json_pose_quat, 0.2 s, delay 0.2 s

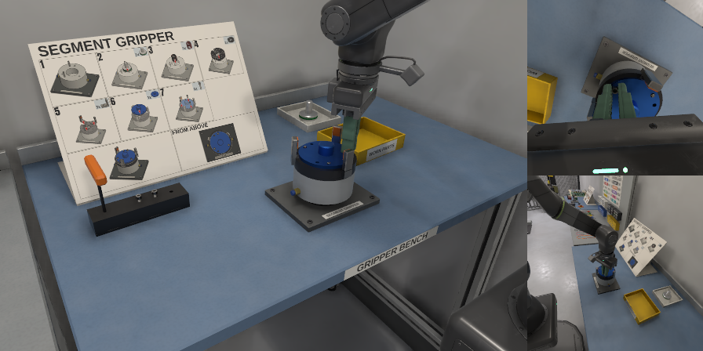R 452 72 117, 0 0 -100, -51 86 0, 9. Base. Camera -38 579 459, 72 -48 -51, -55 -84 1
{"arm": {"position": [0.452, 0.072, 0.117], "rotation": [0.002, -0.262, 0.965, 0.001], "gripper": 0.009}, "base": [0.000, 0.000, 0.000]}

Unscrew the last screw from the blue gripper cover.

{"arm": {"position": [0.451, 0.072, 0.117], "rotation": [0.000, -0.572, 0.820, -0.003], "gripper": 0.000}}
